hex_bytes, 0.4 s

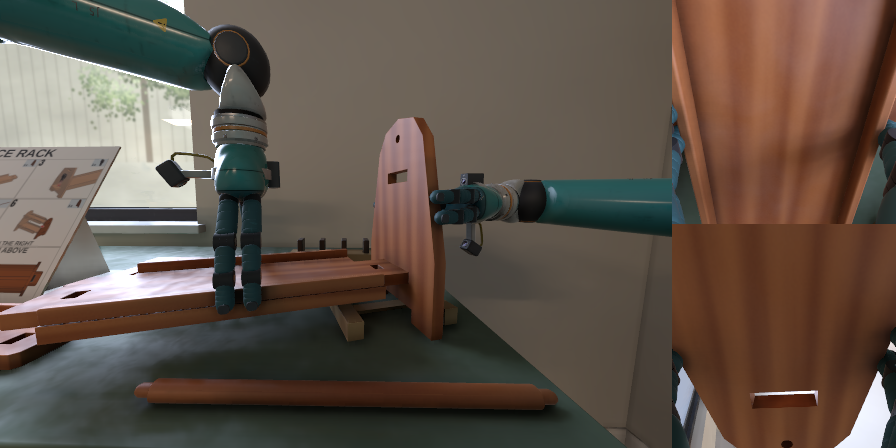R 100 6 324, -97 3 -26, 26 0 -97, 126, tips 0 -81 142, 12 79 143, -12 75 146. L -109 85 271, 1 100 2, -26 -2 97, 126, tips 0 76 145, 12 -78 144, -12 -78 144. Base. Head -9 6. Camera 158, 0 10 99, 100 0 0

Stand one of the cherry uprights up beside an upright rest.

80080080080080080000080080D8098008008008008008007DE7FB803800800800092800800800800800800800800800800800800800800
